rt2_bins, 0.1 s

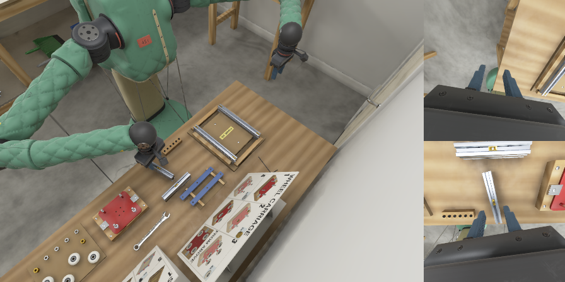R 590 -391 88, 0 0 -100, 19 -98 0, 40. L 692 270 152, -1 0 -100, -1 -100 0, 40. Base. Camera 1018 -549 974, -32 37 -87, 74 67 2

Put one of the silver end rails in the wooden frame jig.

0 127 128 125 128 128 128 163 128 128 128 128 128 128 163 128 128 128
